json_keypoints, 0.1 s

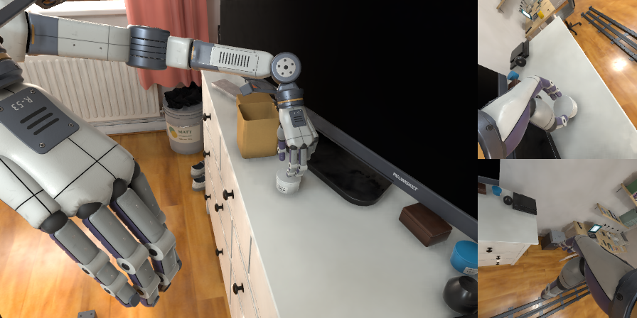R 608 -82 388, 0 0 -100, 100 0 0, 96, tips 15 -12 123, 21 106 124, 4 106 125, -13 107 122, -28 104 102. L 631 486 72, -4 3 -100, -67 74 5, 42, tips 15 -18 124, 23 -75 125, 7 -76 125, -10 -40 66, -21 -39 59. Camera 783 -237 634, -29 74 -60, 93 38 3
{"right": {"points": [608.4, -82.5, 508.0, 550.4, -82.5, 387.9, 666.4, -82.4, 388.0], "thumb": [15.0, -11.9, 123.1], "index": [21.1, 105.6, 124.2], "middle": [4.0, 106.2, 125.3], "ring": [-12.5, 106.7, 121.6], "little": [-28.1, 104.4, 102.2]}, "left": {"points": [635.9, 481.7, 192.0, 610.0, 508.7, 73.8, 651.6, 462.6, 70.5], "thumb": [15.5, -18.0, 123.9], "index": [23.4, -74.9, 125.3], "middle": [6.7, -75.6, 125.3], "ring": [-9.8, -40.2, 65.9], "little": [-21.3, -38.7, 59.5]}}

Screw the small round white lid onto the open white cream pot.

{"right": {"points": [609.5, -82.6, 506.9, 551.4, -82.6, 386.9, 667.4, -82.6, 386.8]}, "left": {"points": [636.6, 481.6, 190.9, 610.6, 508.7, 72.7, 652.3, 462.4, 69.4], "thumb": [15.6, -18.0, 123.9], "index": [23.6, -75.6, 125.5], "middle": [6.8, -75.8, 125.4], "ring": [-9.8, -40.2, 66.0], "little": [-21.1, -38.8, 59.1]}}
